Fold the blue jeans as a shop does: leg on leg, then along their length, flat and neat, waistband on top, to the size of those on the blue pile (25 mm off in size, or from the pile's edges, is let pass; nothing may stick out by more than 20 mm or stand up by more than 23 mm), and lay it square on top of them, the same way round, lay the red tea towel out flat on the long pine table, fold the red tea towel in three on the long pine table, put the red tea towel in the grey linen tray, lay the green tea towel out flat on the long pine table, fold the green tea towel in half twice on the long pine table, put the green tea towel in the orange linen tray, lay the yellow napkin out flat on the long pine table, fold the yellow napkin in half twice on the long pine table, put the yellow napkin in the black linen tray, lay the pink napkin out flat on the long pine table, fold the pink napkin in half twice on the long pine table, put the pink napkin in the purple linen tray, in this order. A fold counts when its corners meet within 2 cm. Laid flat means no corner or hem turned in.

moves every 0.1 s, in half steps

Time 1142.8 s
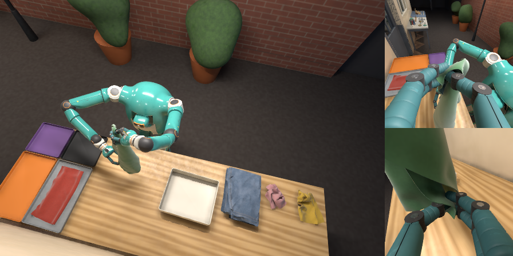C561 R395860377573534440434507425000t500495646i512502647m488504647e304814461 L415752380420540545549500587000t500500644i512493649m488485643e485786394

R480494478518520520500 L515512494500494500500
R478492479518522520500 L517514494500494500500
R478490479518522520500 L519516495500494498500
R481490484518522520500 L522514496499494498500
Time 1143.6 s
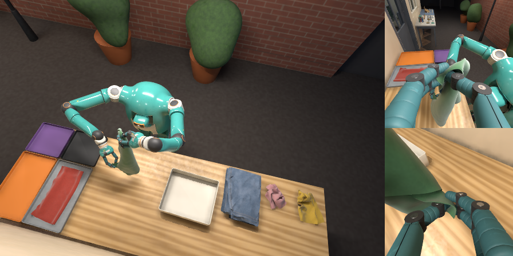C561 R386857371538566435413502451000t500495646i512502647m488503646e306813457 L422758378416540537540500592000t500500644i512493649m488485643e496795391

R483486505509514512500 L521512494500494500500
R477472508503510505500 L521514495500494500500
R472458511498506500500 L523516494500494500500
R469442514496504499500 L527516493500494500500
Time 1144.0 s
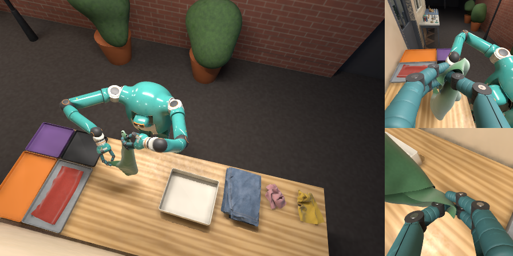C561 R381850373531568434410500457000t500495646i512502647m488503646e306808459 L427761376415540533536500593000t500500644i512493649m488485643e502799390

R467430515495504497500 L533516491500494500500
R465416515495504497500 L535518491500492500500
R463406516496504499500e490456550 L535520493500492500500
R466400513496504499500e496456542 L532520496500494500500
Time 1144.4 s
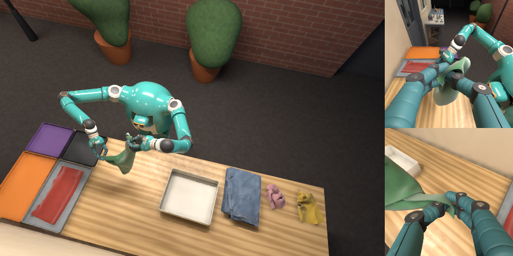C561 R373831376530565431409499460000t500495646i512502647m488503646e303800469 L435765374413540528530501595000t500500644i512493649m488485643e510804391

R470396510495502497500 L530520494500494500500
R472402511495502497500 L525528492501492498500
R475402517496504499500 L521526495500494500500
R486402516496504499500 L516528498500494500500
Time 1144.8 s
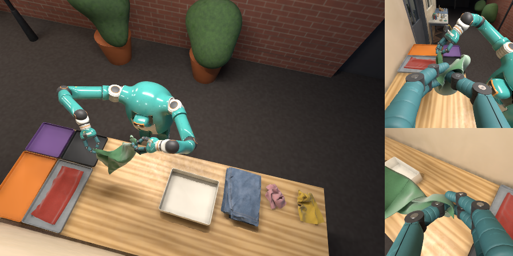C561 R367809379530562428408499462000t500495646i512502647m488503646e303793475 L440771373411540523526500597000t500500644i512493649m488485643e516809392

R495406514495504497500 L510532499500494500500
R499410513495504497500 L502538499500494500500
R503412512496504499500e512470499 L498546500500494500500
R506414509496504499500e517466494 L497556503500496500500
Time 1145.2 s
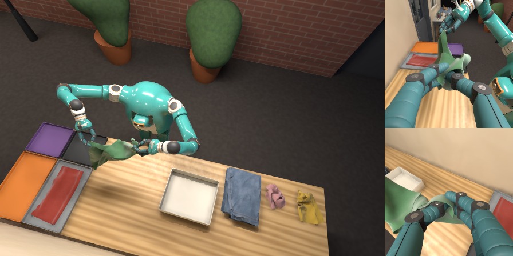C561 R367789382528559425407499464000t500495646i512502647m488503646e305787476 L440780373411540519521500598000t500500644i512493649m488485643e522816393

R508414508495506497500 L495568503500496500500
R508414506495506497500 L490578503500496500500
R507416504496506499500 L488586501500496500500
R508414506494504500500 L484592502500496500500
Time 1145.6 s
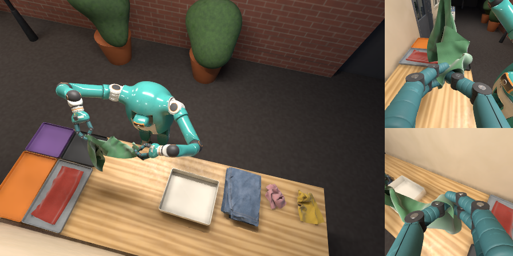C561 R369770383526556422405500468000t500495646i512502647m488503646e309781473 L438797374410540516518501598000t500500644i512493649m488485643e527829396

R510414508493504498500 L483594505500496500500
R512424507495504497500 L482586503500496500500
R514436505496504499500 L484574500500496500500
R513452501496504499500 L485556500
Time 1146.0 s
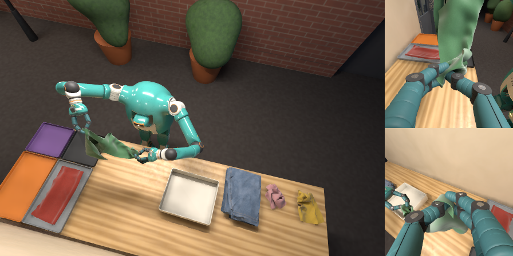C561 R372755384525553419405500470000t500495646i512502647m488503646e315774469 L434815374409540514515500599000t500500644i512492649m488485643e530841400

R511468501 L488538501
R506484500 L492518502500498498500
hold
hold
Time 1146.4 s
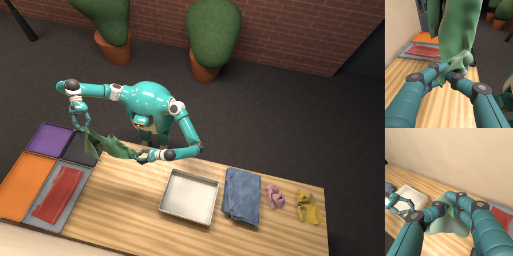C561 R373752384525553419404500471000t500495646i512502647m488503646e317772467 L433818374410541513514501599000t500500644i512492649m488485643e530844401

hold
hold
hold
hold
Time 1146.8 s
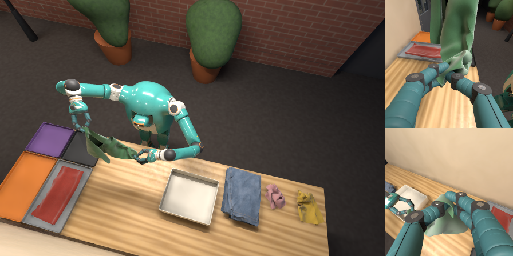C561 R373752384525553419404500471000t500495646i512502647m488503646e317772468 L433818374410541513514501599000t500500644i512492649m488485643e530844401

R498500499
hold
hold
hold
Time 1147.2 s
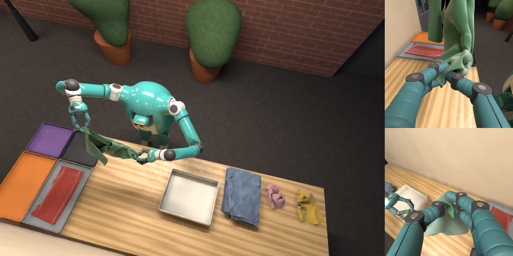C561 R372752384525553419404500471000t500495646i512502647m488503646e317772468 L433818374410541513514501599000t500500644i512492649m488485643e530844401

hold
hold
hold
L500502500
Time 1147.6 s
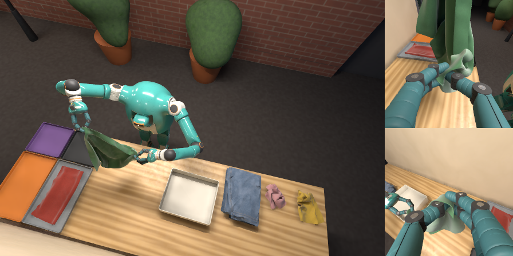C561 R372752384525553419404500471000t500495646i512502647m488503646e317772468 L433818374410541513514501599000t500500644i512492649m488485643e530844401

hold
hold
hold
hold
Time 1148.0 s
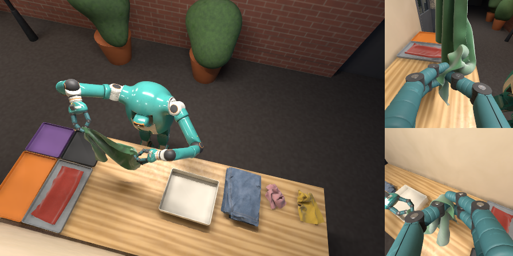C561 R372752384525553419404500471000t500495646i512502647m488503646e317772468 L433819374410541513514501599000t500500644i512492649m488485643e530844401

hold
hold
hold
hold
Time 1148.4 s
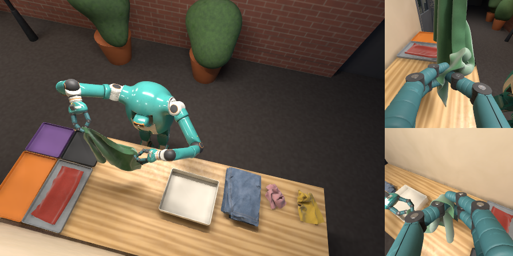C561 R373752384525553419404500471000t500495646i512502647m488503646e317772468 L433819374410541513514501599000t500500644i512492649m488485643e530844401

hold
hold
hold
hold
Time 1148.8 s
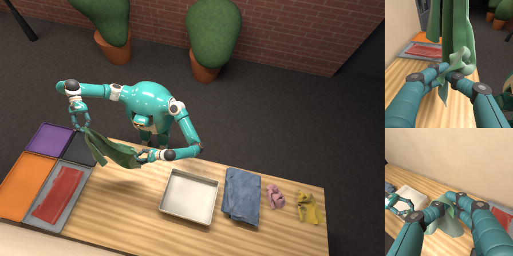C561 R373752384525553419404500471000t500495646i512502647m488503646e317772468 L433819374410541513514501599000t500500644i512492649m488485643e530844401

hold
hold
hold
hold
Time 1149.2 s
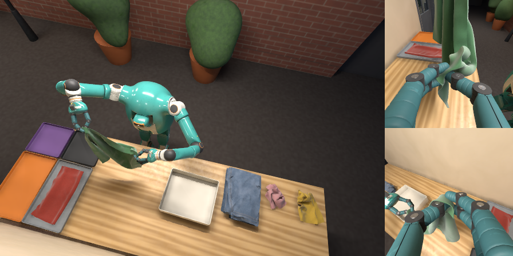C561 R373752384525553419404500471000t500495646i512502647m488503646e317772468 L433819374410541513514501599000t500500644i512492649m488485643e530844401

hold
hold
hold
hold
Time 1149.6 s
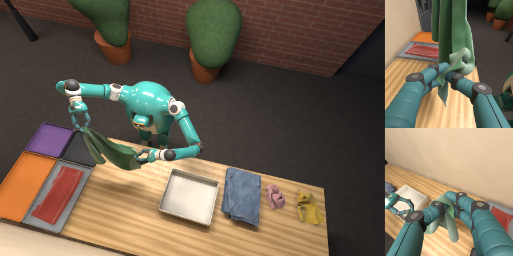C561 R373752384525553419404500471000t500495646i512502647m488503646e317772468 L433819374410541513514501599000t500500644i512492649m488485643e530844401

hold
hold
hold
hold
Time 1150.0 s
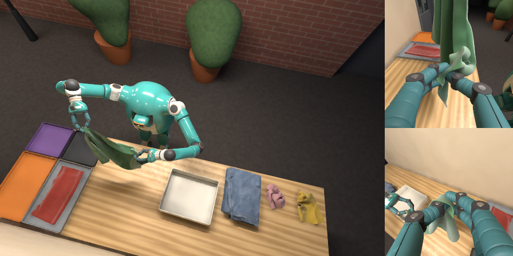C561 R373752384525553419404500471000t500495646i512502647m488503646e317772468 L433819374410541513514501599000t500500644i512492649m488485643e530844401

Lt500479487i500527486
Lt500494494i500512492m500499500
Lt500521502i500487498m500486503
Lt500532502i500476498m500478503
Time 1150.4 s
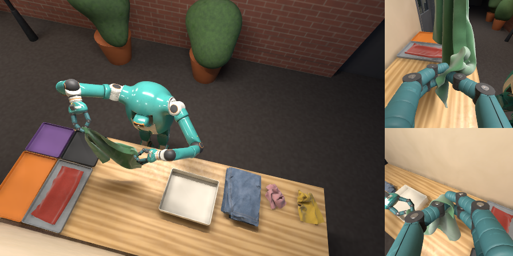C561 R373752384525553419404500471000t500495646i512502647m488503646e317772468 L433819374410541513514501599007t500508643i512489647m488479645e530844401

Lt500540503i500475499m500479503
Lt500525500i500477499m500487501
Lt500511499i500487499m500495500
Lt500502500i500493500
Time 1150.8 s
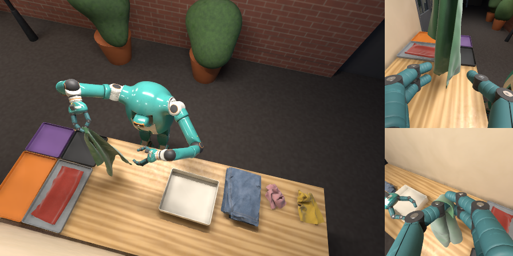C561 R373752384525553419404500471000t500495646i512502647m488503646e317772468 L433819374410541513514501599059t500539645i512463646m488462647e530844401

L502500500i500498500
L510500499
L522498496
L537498492
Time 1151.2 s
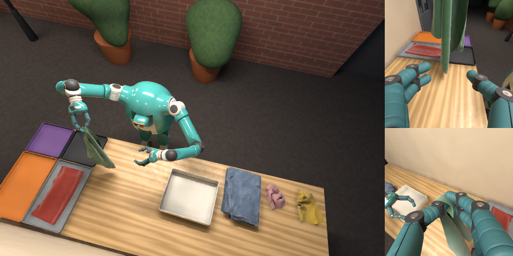C561 R372752384525553419404500471000t500495646i512502647m488503646e317772468 L436818374410541513514501599060t500539646i512462647m488462646e531844402

L551500489
L563504488
L564504485
L552506487
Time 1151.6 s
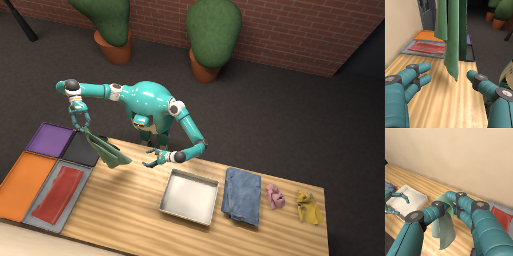C561 R373752384525552419404500471000t500495646i512502647m488503646e317772468 L449819371409541513514501599060t500539646i512462647m488462646e538845406

L537506491
L517502496
hold
L500500500
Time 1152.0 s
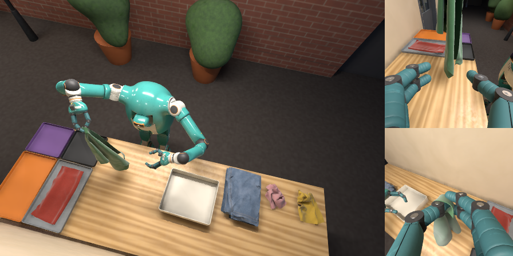C561 R372752384525553419404500471000t500495646i512502647m488503646e317772468 L453820370410541513514501599060t500539646i512462647m488462646e540845408

hold
hold
hold
hold
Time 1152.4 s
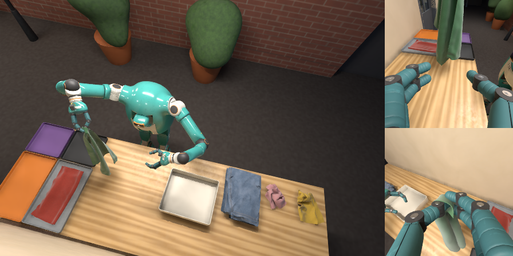C561 R372752384525553419404500471000t500495646i512502647m488503646e317772468 L453820370410541513514501599060t500539646i512462647m488462646e540845408

hold
hold
hold
hold
